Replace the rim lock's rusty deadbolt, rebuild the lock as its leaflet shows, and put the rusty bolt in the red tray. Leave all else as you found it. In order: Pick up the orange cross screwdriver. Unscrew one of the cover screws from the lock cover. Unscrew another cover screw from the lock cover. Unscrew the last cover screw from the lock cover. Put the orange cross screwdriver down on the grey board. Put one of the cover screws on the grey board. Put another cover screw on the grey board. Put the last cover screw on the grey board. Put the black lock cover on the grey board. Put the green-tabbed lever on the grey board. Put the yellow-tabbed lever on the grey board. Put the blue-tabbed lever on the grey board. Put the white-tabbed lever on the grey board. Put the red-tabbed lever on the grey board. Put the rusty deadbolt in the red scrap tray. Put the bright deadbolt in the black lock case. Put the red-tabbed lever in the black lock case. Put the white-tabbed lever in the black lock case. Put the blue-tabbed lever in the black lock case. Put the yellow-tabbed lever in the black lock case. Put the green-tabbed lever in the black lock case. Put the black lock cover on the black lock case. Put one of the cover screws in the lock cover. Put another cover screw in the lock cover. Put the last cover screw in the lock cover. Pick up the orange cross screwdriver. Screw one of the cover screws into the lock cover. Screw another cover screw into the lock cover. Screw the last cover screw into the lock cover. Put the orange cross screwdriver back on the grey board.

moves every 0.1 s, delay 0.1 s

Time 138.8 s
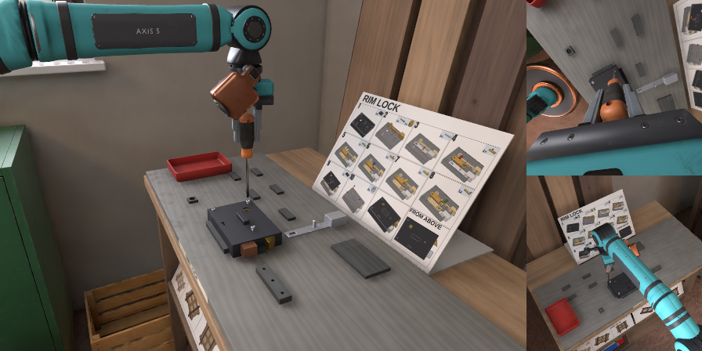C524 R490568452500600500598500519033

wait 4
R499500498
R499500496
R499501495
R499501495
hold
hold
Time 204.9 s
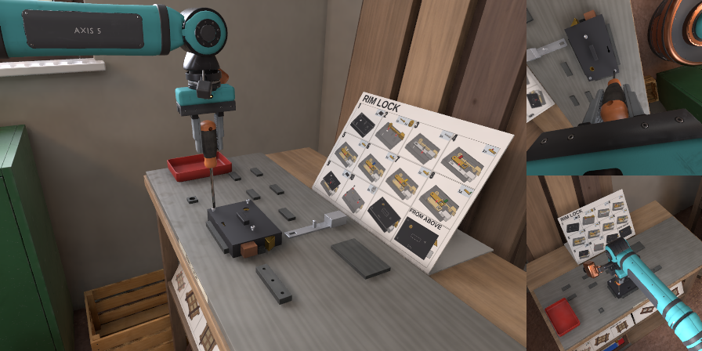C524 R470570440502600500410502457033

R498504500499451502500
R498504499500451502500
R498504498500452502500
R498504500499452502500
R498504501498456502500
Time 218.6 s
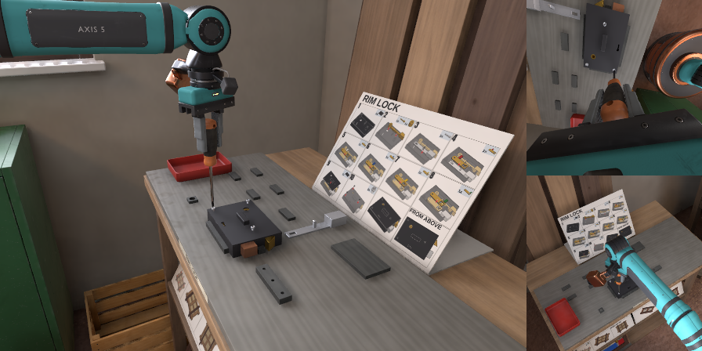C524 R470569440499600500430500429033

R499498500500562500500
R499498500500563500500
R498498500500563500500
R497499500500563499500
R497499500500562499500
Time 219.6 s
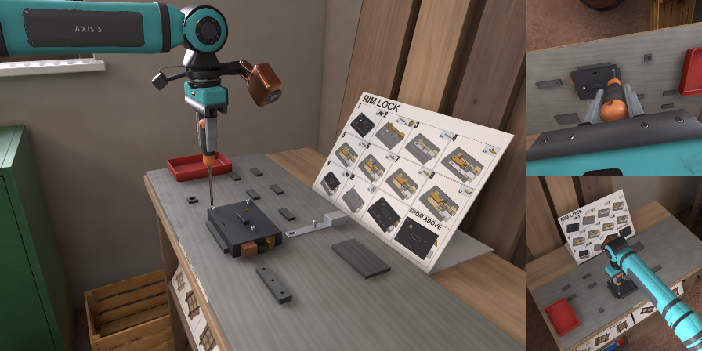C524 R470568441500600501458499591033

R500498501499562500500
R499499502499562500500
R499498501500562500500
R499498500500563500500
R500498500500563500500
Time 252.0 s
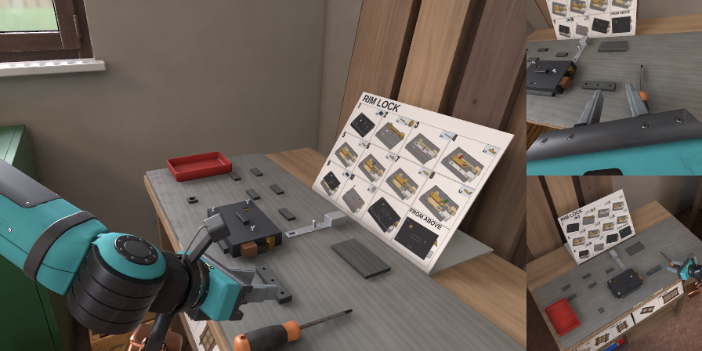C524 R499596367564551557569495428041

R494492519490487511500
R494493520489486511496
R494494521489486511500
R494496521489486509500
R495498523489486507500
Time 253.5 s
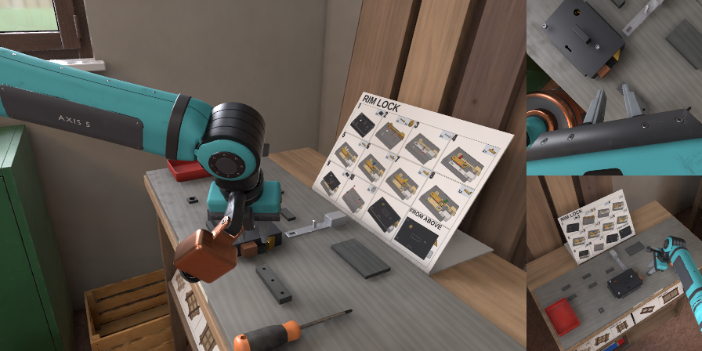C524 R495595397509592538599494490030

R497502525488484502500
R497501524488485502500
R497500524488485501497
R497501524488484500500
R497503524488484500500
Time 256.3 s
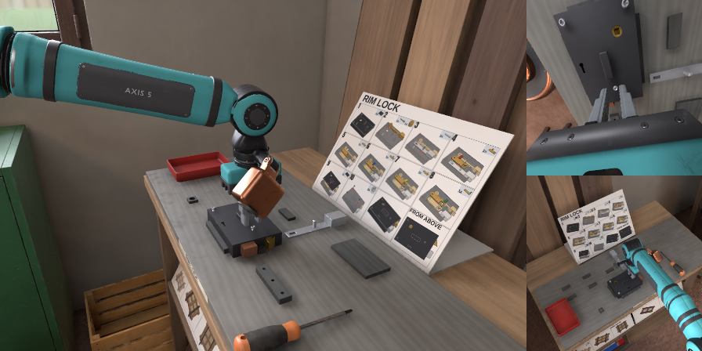C524 R493602420500600500590500544019

R502510500
R501507500
R499504499500500500503
R498502499
R498500500500500500496
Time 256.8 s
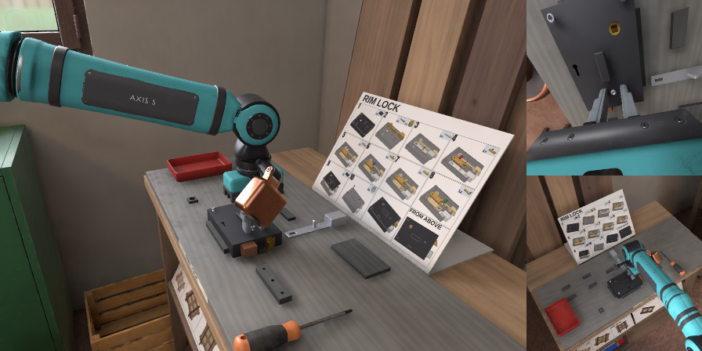C524 R494606420500600500590500544022

R499499500
hold
hold
hold
hold
hold
hold
R499500499
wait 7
R499500500500500500497
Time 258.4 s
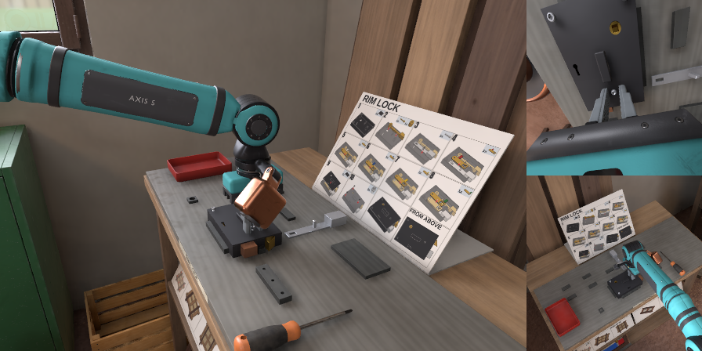C524 R494606420500600500590500544018

hold
hold
hold
R499499500500500500497
hold
R499499499500500500497
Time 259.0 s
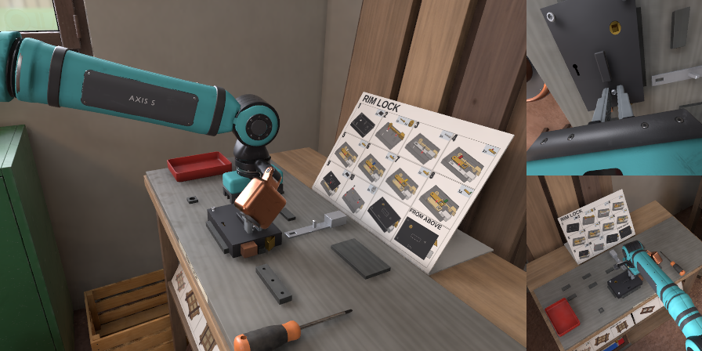C524 R494606420500600500590500544012

hold
R499499500500500500497
hold
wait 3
R499498500
R499497500
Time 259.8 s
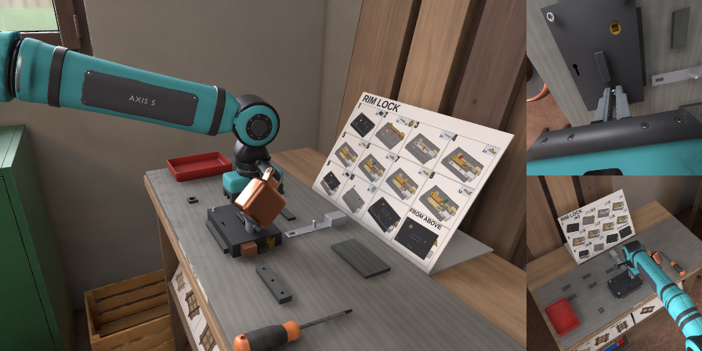C524 R494606420500600500590500544008

R499496500
hold
hold
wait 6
R499495499
R500492498
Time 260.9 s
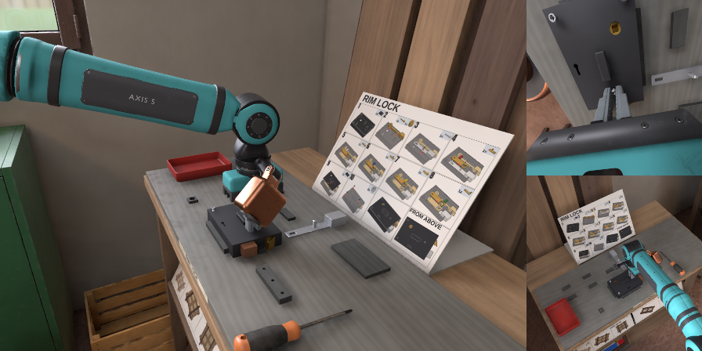C524 R494606420500600500590500544008

R500487495
R501486490
R503489480
R504494470
R506497463
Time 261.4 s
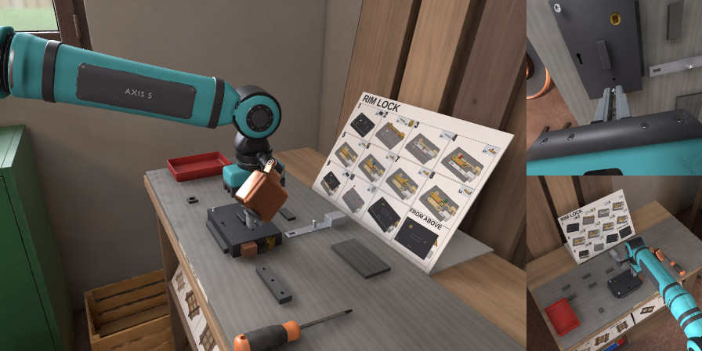C524 R495601415500600500590500544008

R507498460
R508499461
R507503464
R505510471
R504515477
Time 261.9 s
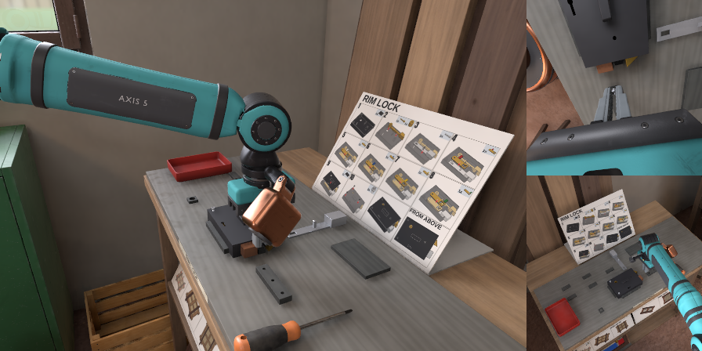C524 R498602399500600501590500544008

R502515486
R501511492
R499506497
hold
R499499500
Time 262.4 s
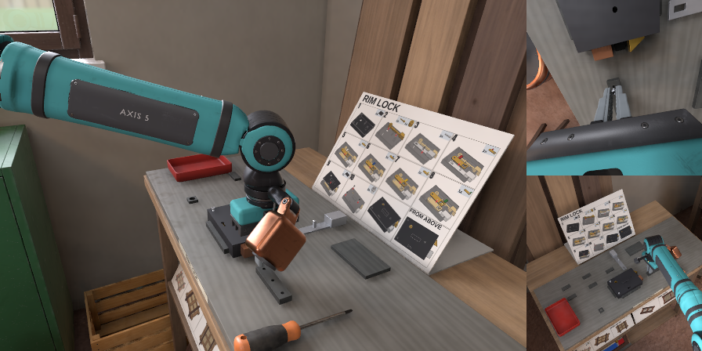C524 R500607393500600500590500544008

hold
hold
hold
hold
R499498501
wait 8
R499500501
R499501501
R499503502
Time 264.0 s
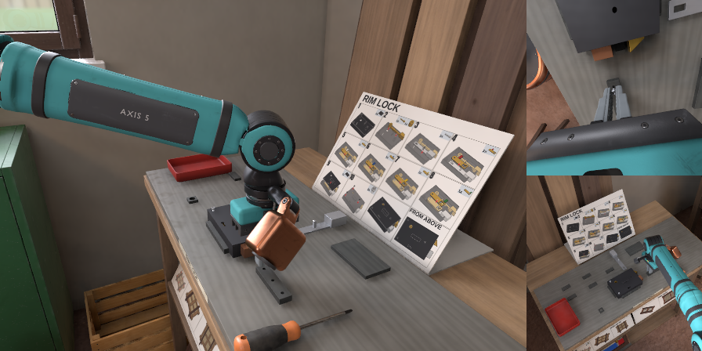C524 R500607394500600500590500544008

R499504501
R499504501
R499502501
R499501501
hold
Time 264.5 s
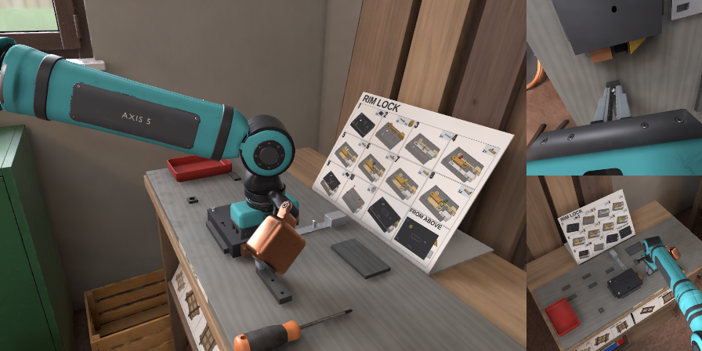C524 R500609394500600500590500544008

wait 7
R499499500
R499499499
hold
R498499499
hold
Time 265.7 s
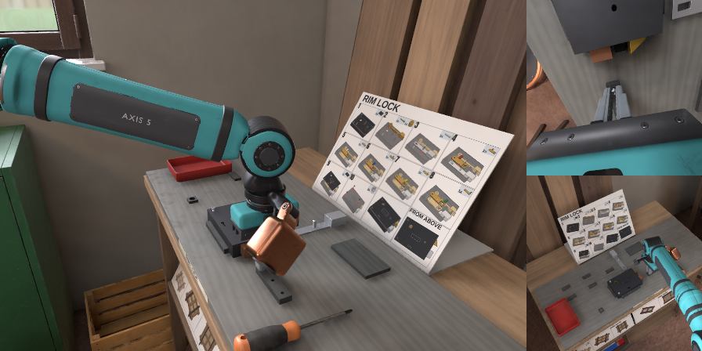C524 R500610394500600500590500544008

hold
R499499500
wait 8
R499499500
R499500500
R499501500
R499501500
R499501500
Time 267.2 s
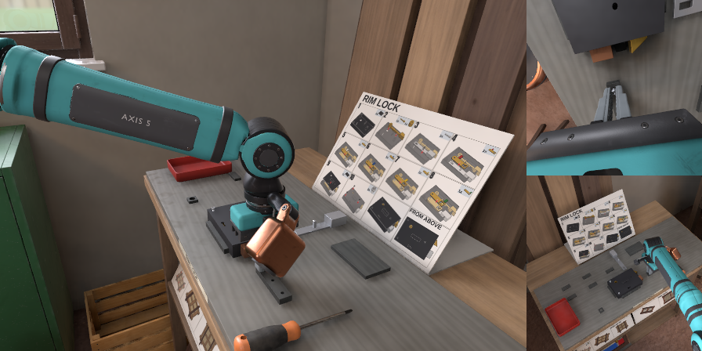C524 R500610394500600500590500544008

R499501500
R499501501
R499501501
hold
hold
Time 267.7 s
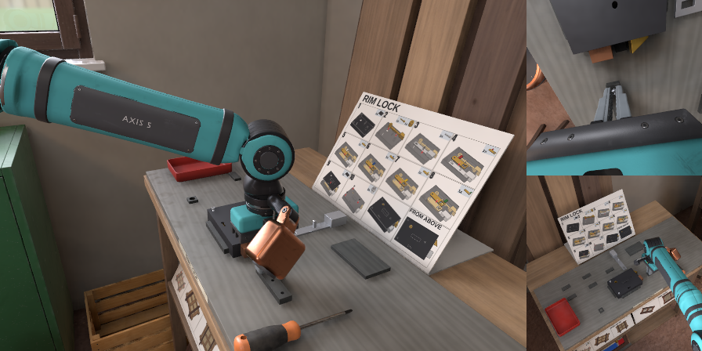C524 R500611394500600500590500544008

hold
hold
hold
hold
hold
hold
R499500501500500500510
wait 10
R499496501
R498491502
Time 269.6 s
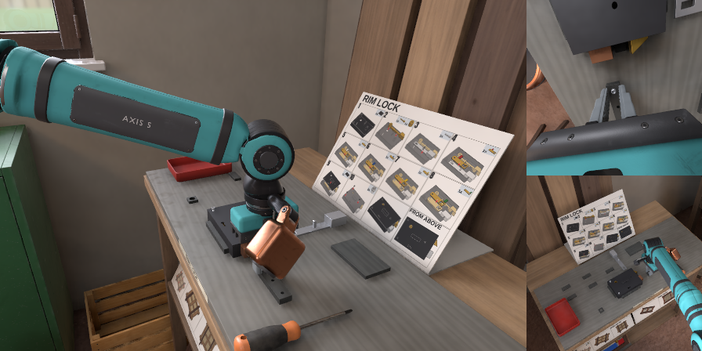C524 R500611394500600500590500544018

R497482506
R495475512
R494474524
R493479536
R493488546
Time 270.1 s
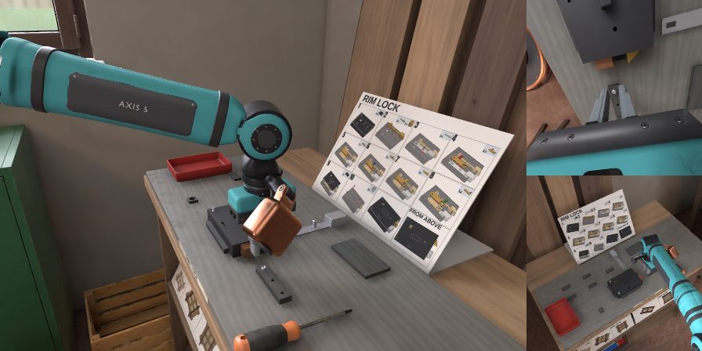C524 R498603399500600500590500544018

R494495550
R493499553
R492500554
R490499554
R490498553
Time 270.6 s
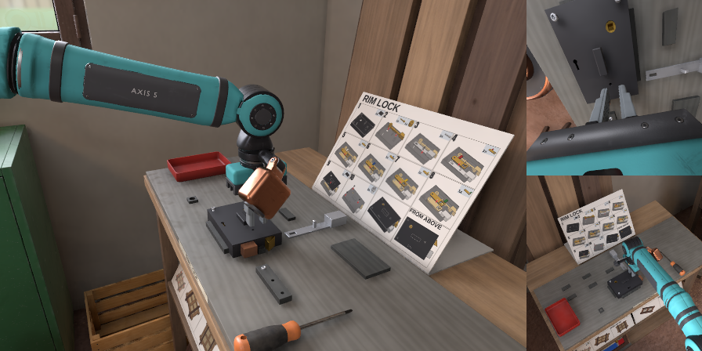C524 R495602422500600499590500544018

R490496553
R491496552
R492500546
R494505538
R496507527
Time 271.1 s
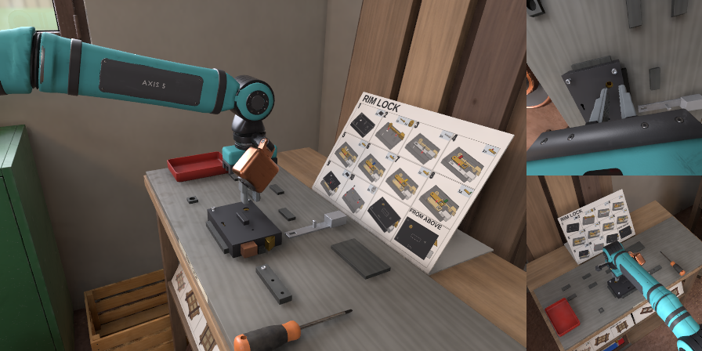C524 R491601444500600499590500544018

R497506517
R498504508
hold
hold
hold
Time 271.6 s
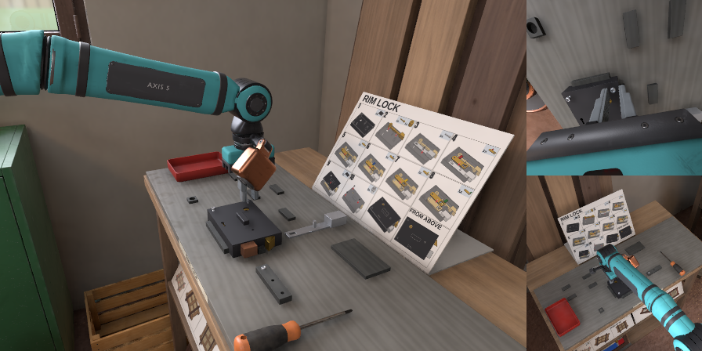C524 R491604450500600500590500544018

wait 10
R499500499
R498501499500500500503
R497503499
R497505499500500500497
R498505499
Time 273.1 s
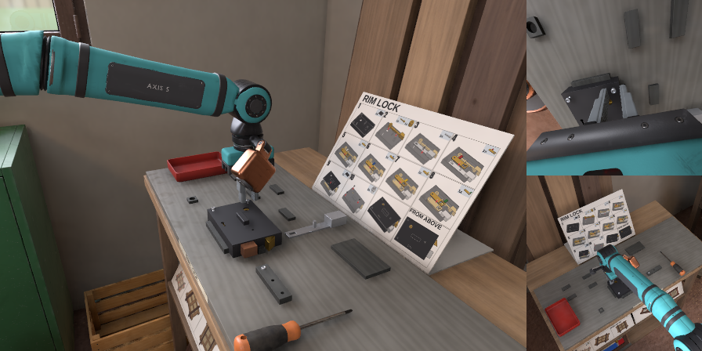C524 R490605450500600500590500544021

R498504499
hold
hold
R499499499500500500497
hold
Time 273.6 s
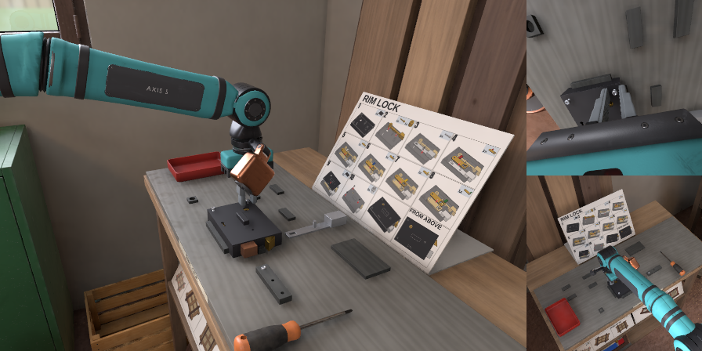C524 R490606450500600500590500544015

R499499499500500500497
hold
R499499499500500500497
hold
R498499499500500500497
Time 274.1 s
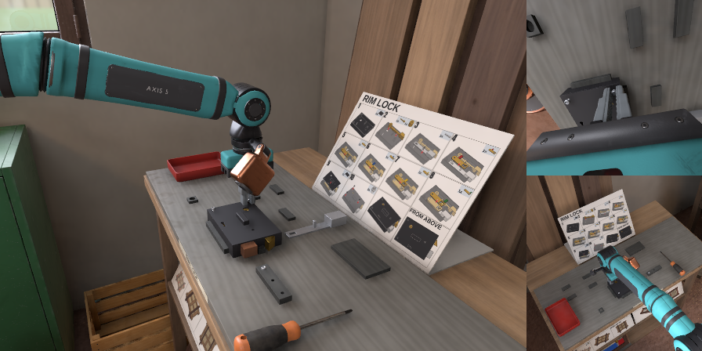C524 R490606449500600500590500544009

hold
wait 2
R498498498
R498497498
R498495498
R498495498
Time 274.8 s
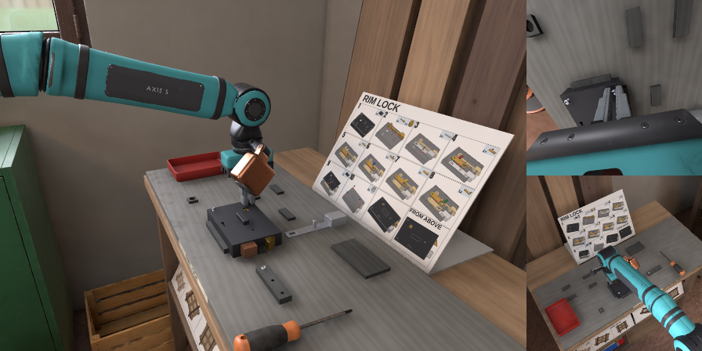C524 R490606449500600500590500544008

hold
hold
hold
R499499500
hold
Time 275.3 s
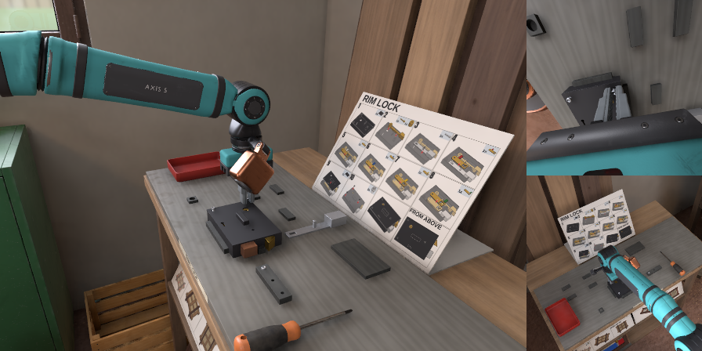C524 R490605449500600500590500544008

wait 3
R500495499
R500491497
R502488490
R503488481
R506491468
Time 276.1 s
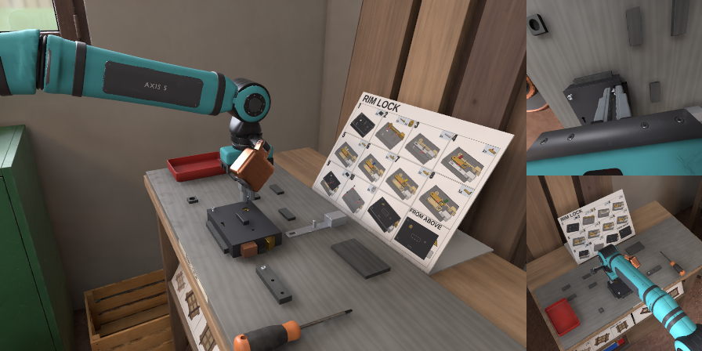C524 R490603448500600500590500544008

R508495457
R510498449
R511498446
R511498446
R510499447
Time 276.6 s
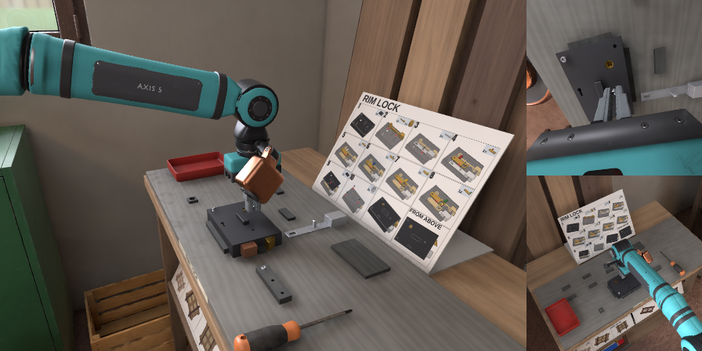C524 R494601430500600500590500544008

R509499448
R508498448
R508497449
R508498449
R508501450
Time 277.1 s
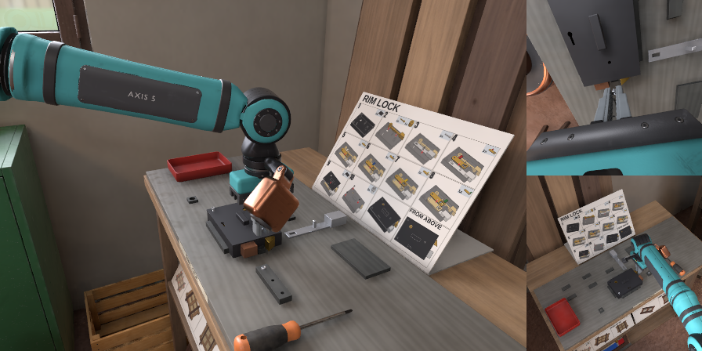C524 R499601407500600501590500544008

R508505453
R507512461
R505517471
R503517482
R502512490
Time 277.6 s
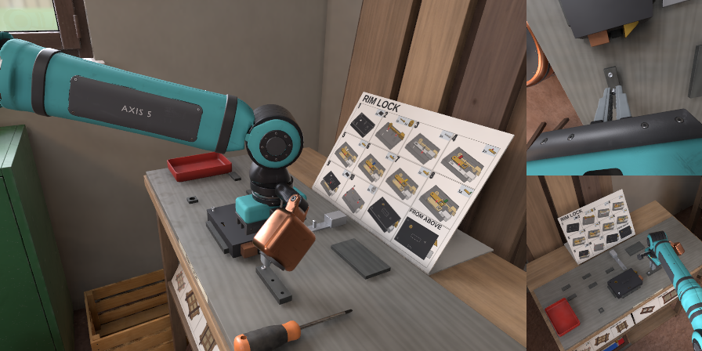C524 R502605388500600500590500544008

R501506496
hold
hold
hold
hold
hold
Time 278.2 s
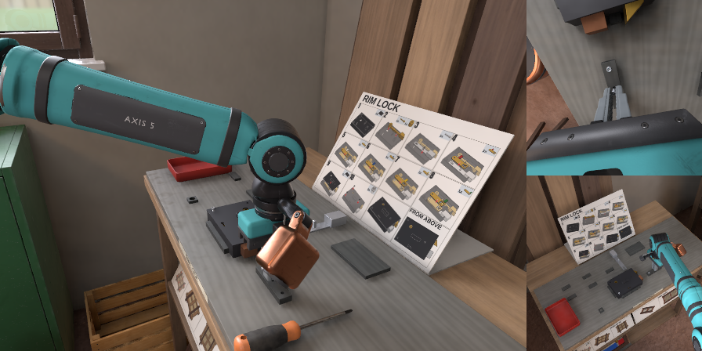C524 R503608385500600500590500544008

R498498501
hold
hold
hold
R499499501
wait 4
R499499500
R500499500
R501501499
R501502499
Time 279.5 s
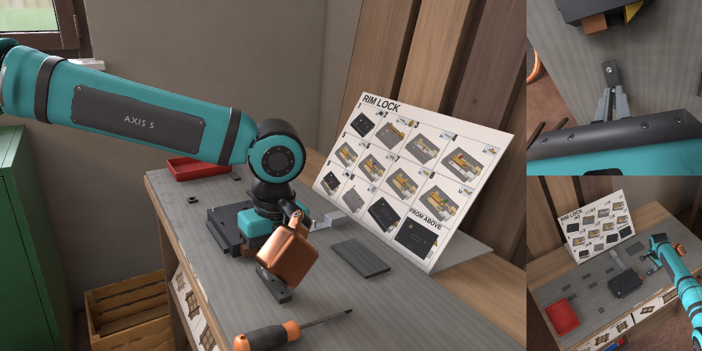C524 R503608386500600500590500544008

hold
R499501500
hold
hold
hold
